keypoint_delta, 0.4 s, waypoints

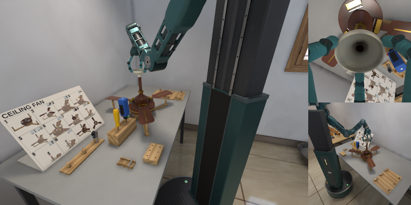R -105 182 943, 0 100 1, -17 1 -99, 80, tips 0 -47 152, 42 24 153, -43 25 152. Base. Camera 1249, -1 41 91, 100 3 0

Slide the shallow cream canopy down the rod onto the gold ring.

R500551501497500487502500513t500508499i486497498m514493498 B500500500
